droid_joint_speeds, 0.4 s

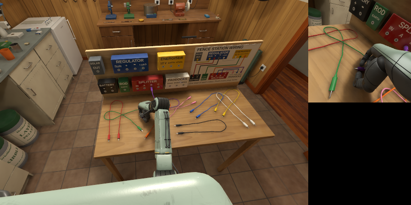R joints -85 23 91 23 -84 -18, 30 613 4, -16 -7 -98, -35 94 -1, 12, tips 22 34 129, 24 78 131, 8 53 90, -13 49 80. Torso joints 624. Base. Head 83 48. Camera 39 78 742, 8 66 -74, 99 -12 0

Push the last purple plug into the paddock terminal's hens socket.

[0.09, 0.16, -0.27, 0.28, -0.11, -0.35, 0.90, 0.000, 0.000, 0.000, 0.000, 0.000, 0.000, 0.000, 0.000, 0.000, 0.000, 0.000, 0.000, 0.000, 0.000, 0.000, 0.000, 0.00, 0.00]
